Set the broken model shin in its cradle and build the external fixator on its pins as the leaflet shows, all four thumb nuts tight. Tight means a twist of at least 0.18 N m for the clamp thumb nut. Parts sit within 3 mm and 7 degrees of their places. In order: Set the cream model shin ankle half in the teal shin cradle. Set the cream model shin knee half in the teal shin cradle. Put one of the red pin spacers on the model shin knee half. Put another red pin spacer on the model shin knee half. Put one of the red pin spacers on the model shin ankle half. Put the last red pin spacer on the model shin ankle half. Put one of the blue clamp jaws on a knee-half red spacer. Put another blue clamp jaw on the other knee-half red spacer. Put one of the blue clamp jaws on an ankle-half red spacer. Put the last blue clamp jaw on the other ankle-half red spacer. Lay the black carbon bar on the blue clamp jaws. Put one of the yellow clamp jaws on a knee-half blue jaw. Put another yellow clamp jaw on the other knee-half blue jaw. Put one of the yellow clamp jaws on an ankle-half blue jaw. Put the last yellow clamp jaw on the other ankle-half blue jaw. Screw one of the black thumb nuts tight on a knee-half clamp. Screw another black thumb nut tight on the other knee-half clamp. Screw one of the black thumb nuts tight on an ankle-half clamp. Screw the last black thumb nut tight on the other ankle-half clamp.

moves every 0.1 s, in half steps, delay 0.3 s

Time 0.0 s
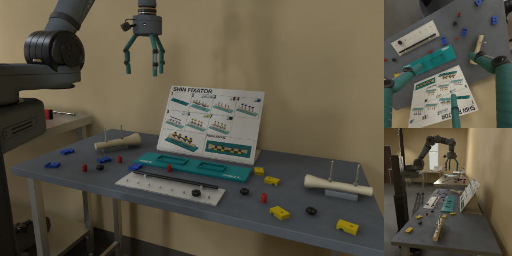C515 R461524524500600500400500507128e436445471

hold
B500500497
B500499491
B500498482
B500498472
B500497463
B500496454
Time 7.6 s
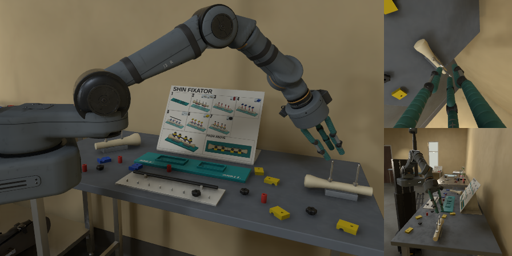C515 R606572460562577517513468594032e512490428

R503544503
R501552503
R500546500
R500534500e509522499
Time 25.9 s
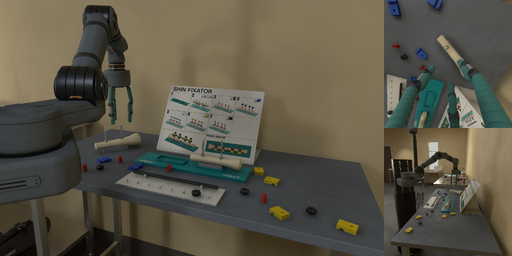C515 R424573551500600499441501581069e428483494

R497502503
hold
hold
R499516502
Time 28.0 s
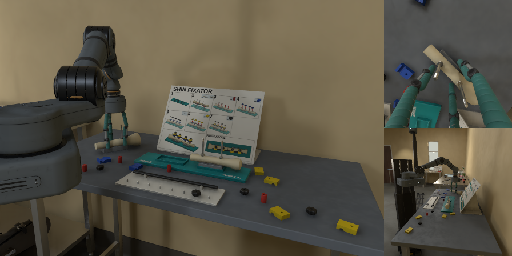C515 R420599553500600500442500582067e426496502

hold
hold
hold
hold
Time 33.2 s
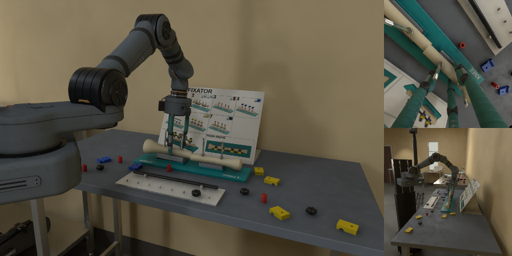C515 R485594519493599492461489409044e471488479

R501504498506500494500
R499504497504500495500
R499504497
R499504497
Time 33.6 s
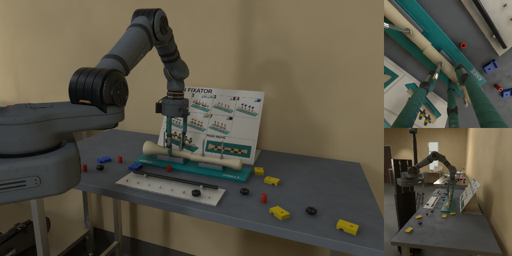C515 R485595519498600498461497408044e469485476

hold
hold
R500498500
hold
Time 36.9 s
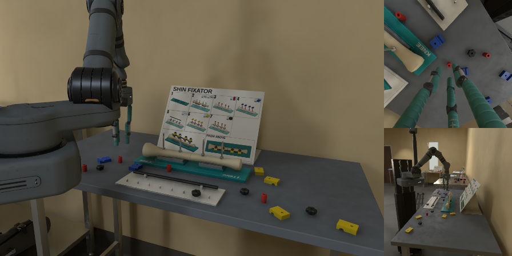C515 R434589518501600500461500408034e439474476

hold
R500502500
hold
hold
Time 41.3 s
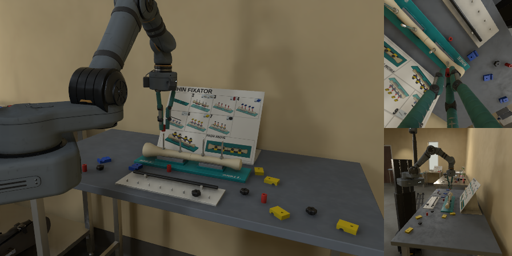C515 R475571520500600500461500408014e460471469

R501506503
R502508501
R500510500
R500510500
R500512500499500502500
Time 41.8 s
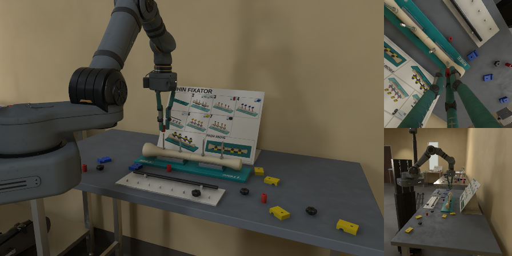C515 R475572520500600500461500408014e460472469

R500514500
R500516500502500501492
R500518500
R500520500
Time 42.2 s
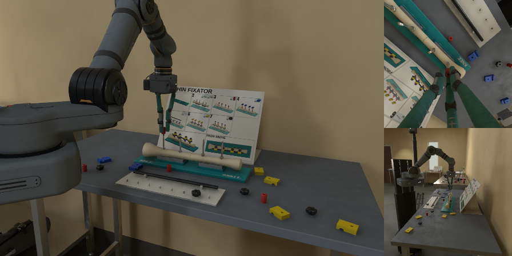C515 R475574520499600499461499408014e461473470

R500528500
R500536500
R500540500
R498536499
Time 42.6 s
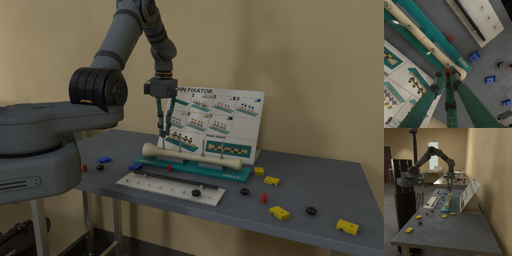C515 R475579520499600500461500408014e462475472

R498524499
R500512500
R500504500
hold
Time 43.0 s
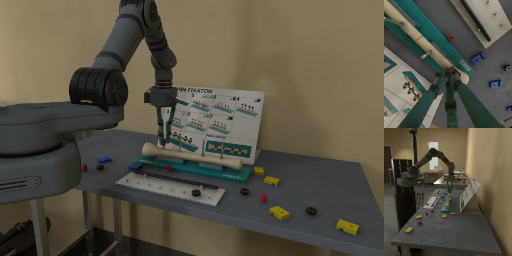C515 R475587520499600500461500408014e463478474

hold
R500502500498500499520
hold
hold
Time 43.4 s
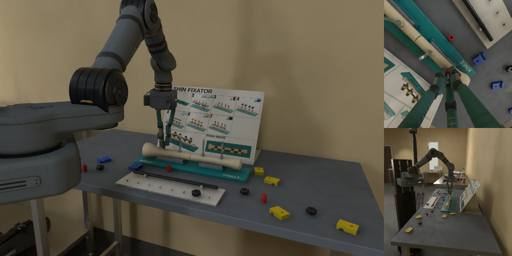C515 R475587520499600501461500408014e463478474

hold
hold
hold
R500490500
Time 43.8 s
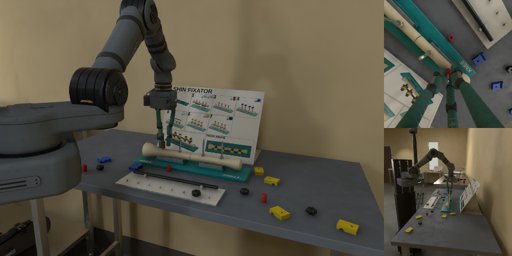C515 R475588520500600500461500408032e462478475

R501470498
R501450498
R498432499
R486434497
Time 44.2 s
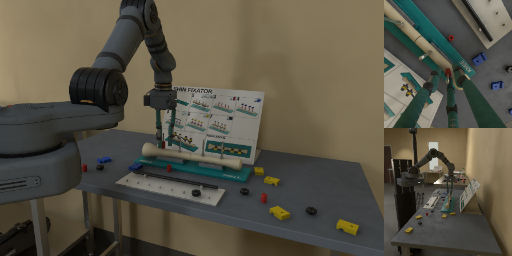C515 R475586520500600500461500408034e462477473

R470450489
R445470481
R421484472
R406496467
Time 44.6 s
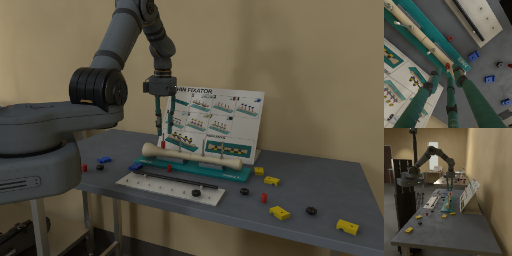C515 R473573519500600500461500408034e459470468

R402502465
R400506465
R399508462
R401512463
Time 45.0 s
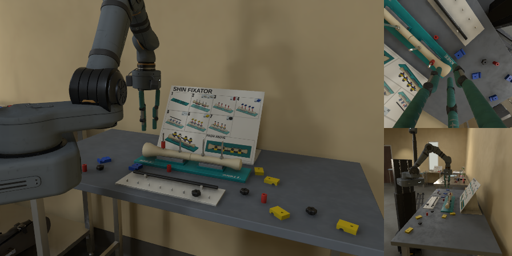C515 R456570513500600500461500408034e449465462

R402518465
R404524466
R406532467
R414544467
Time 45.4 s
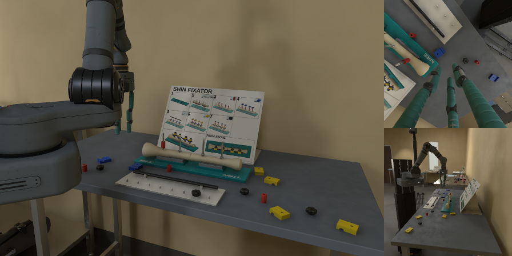C515 R434572505500600500461501408034e439462459

R425556471
R445558481
R470552489
R489540496
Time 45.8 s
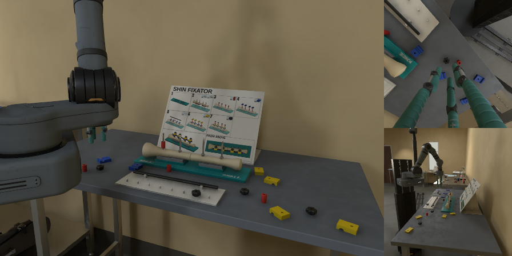C515 R414580498501600500461500408034e427464462

R497524497
R500512500
R500504500
hold
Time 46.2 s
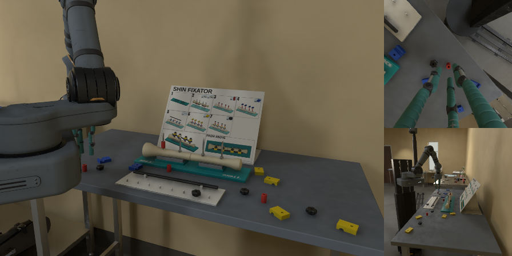C515 R408591496500600500461500408034e423468467

hold
R500518500
R498536499
R497544501
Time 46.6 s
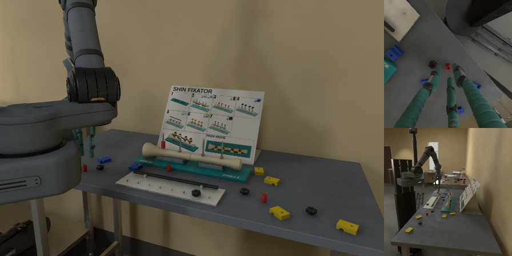C515 R408592496500600500461500408034e423468468

R500544500e491528520
R500532500e496524511
R500516500
hold
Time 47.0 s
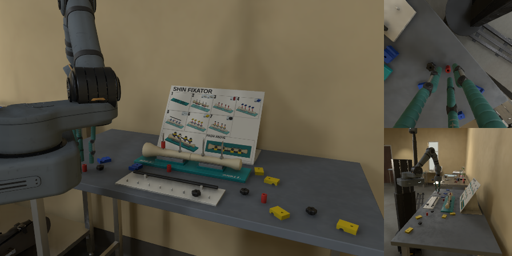C515 R408599496500600499461499408034e420474473

R500502500
hold
R503500499500502500474
hold
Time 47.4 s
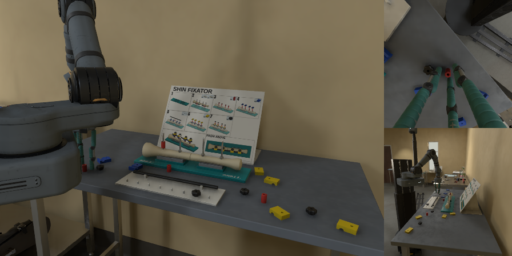C515 R408603496500600500461500408034e420476473

R500500500
hold
hold
hold
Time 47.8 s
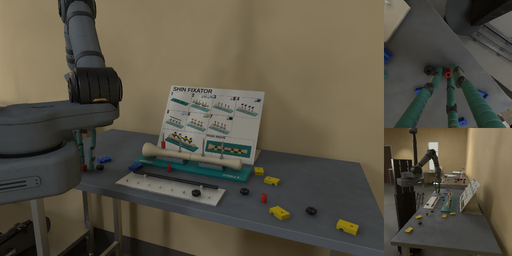C515 R408603496500600500460500408024e420476473

hold
hold
hold
hold
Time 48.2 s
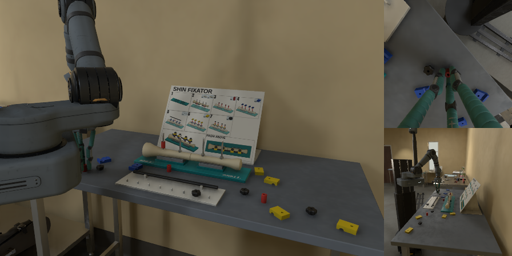C515 R408603496500600500460500408014e420476473

R502480501
R504456501
R514434503
R528420504
R550422509
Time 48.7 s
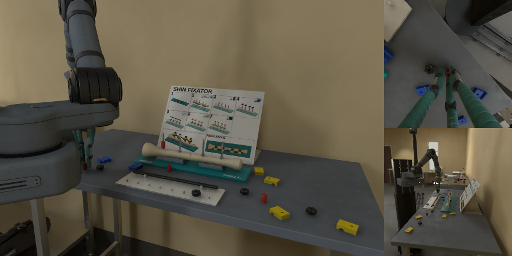C515 R408598496500600500460500408014e421472471

R569430514
R584444519
R594454523
R600464523
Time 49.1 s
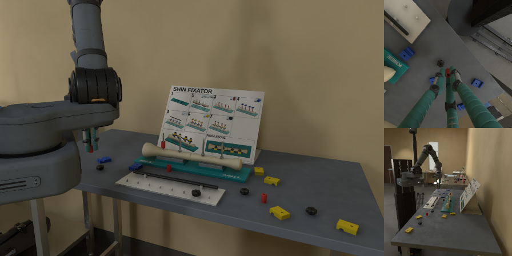C515 R418582498499600500461500408014e432464461

R602472523
R605478522
R606484523
R606488523
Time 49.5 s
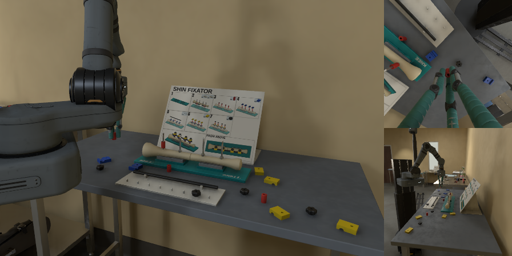C515 R439573502499600500460499408014e444462457

R606490523
R605494522
R604496524
R602498523
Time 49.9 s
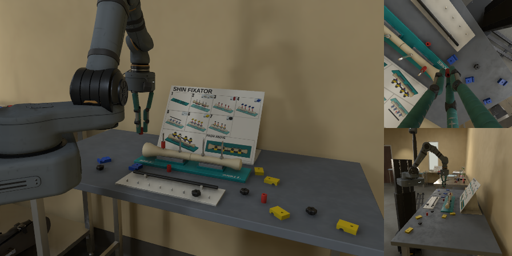C515 R462570507499600499460499408014e455464458

R595500521
R576502514
R552502510
R525506507
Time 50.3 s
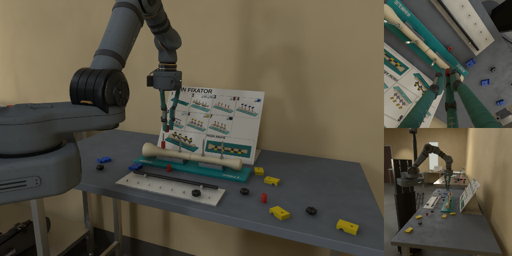C515 R484569512499600499460499408014e466470463

R506510502501498498500
R498508499
hold
R499500502
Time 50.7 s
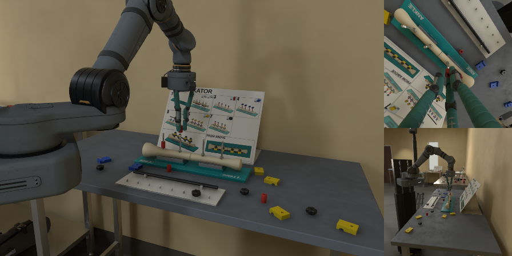C515 R492571513500600500461500408014e469473464

hold
hold
hold
R502502501
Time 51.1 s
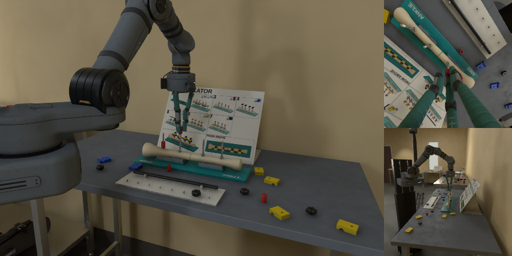C515 R491571513500600500461500408014e469473465

R502506501
R500508500
R500510500
R500510500
R500512500
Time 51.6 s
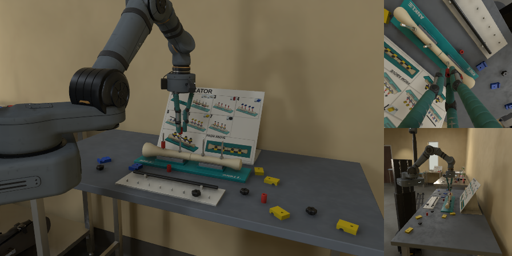C515 R492572513500600500461500408014e469473465

R500514500
R500516500
R500518500
R501522498
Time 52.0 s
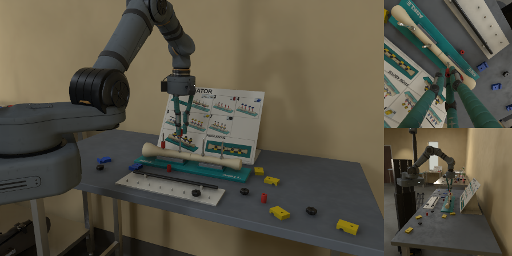C515 R492575513500600500461500408014e470474466

R501530498502502501500
R501536498
R500536500
R500534500
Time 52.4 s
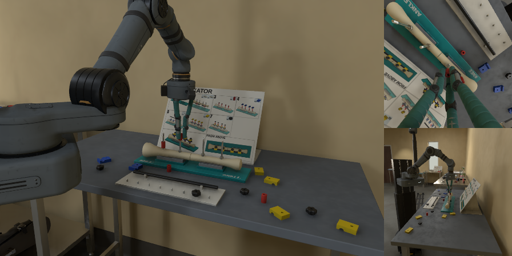C515 R492579513500600500461500408014e471476467

R500524500
R500512500
R500504500
hold
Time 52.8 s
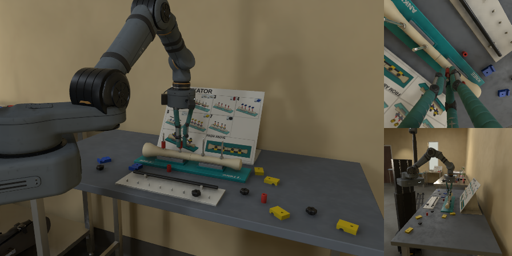C515 R492587513499600500460500408014e472479469

hold
R500502500498500499520
hold
R500502500500500500500
hold
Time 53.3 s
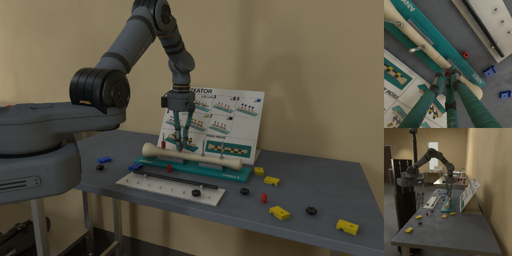C515 R492588513500600500460500408014e472479469

hold
hold
R499490502
R500472500
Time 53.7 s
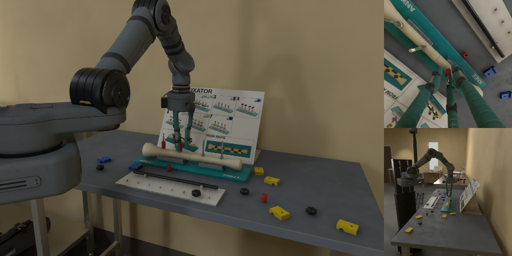C515 R492588513500600500461500408034e472479469

R498450499
R497434497
R493440491
R486462478
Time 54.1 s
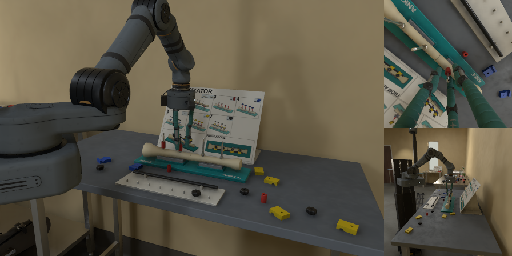C515 R492584513500600500460500408034e471477467

R477488462
R468510446
R466534446
R474556455
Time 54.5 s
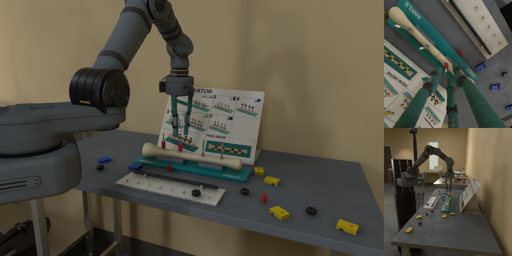C515 R489573510500600501461501408034e468470461

R482562472
R492556487
R498542493
R499526496
